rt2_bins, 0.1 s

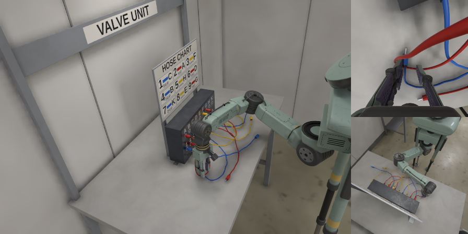R 669 183 30, 0 0 -100, -34 -94 0, 33. Base. Camera 267 990 934, 46 -70 -54, -87 -48 -11

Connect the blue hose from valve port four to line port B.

0 129 129 127 128 128 128 184 128 128 128
